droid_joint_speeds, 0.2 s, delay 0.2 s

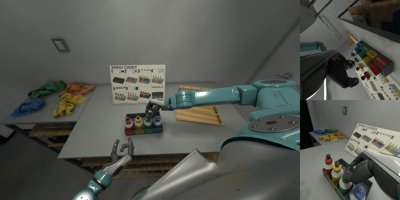R joints 40 77 -63 130 34 -35 88, 409 -219 158, 5 54 -84, 100 -9 1, 4, tips 16 34 124, 16 60 125, 7 45 62. L joints 34 36 -89 118 -64 -24 10, 351 -47 143, 91 -40 -9, 40 92 0, 23, tips 15 -20 124, 15 -74 125, 6 -44 74. Torso joints 377. Base. Head -32 45. Camera 114 -44 616, 60 -38 -70, -54 -84 0

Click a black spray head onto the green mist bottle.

[0.00, 0.00, 0.00, 0.00, 0.00, 0.00, 0.00, 0.95, -0.004, -0.051, 0.015, -0.005, 0.046, 0.015, 0.000, 0.000, 0.000, 0.00, 0.00, 0.00, 0.00, 0.00, 0.00, 0.00, 0.76, 0.000, 0.000, 0.000, 0.000, 0.000, 0.000, 0.000, 0.000, 0.000, 0.000, 0.000, 0.000, 0.00, 0.00, 0.00]
